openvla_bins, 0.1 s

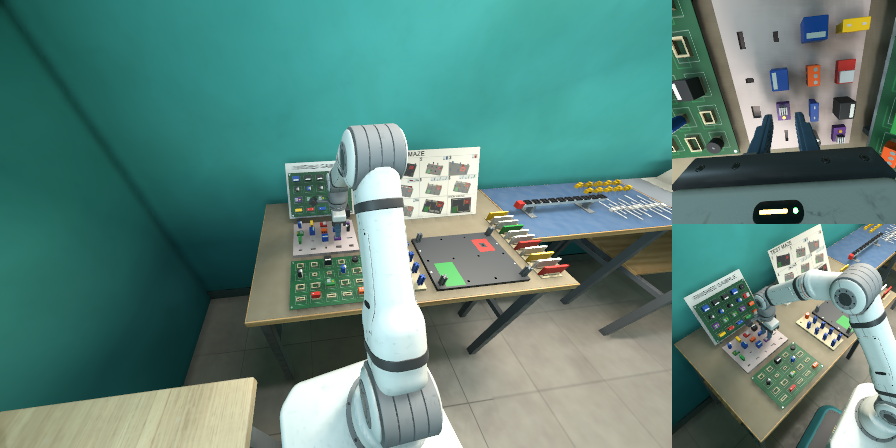R 6 26 884, 0 74 67, -11 -66 74, 28. Camera 1470, 0 -75 -67

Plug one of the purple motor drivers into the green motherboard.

128 133 132 128 128 128 66
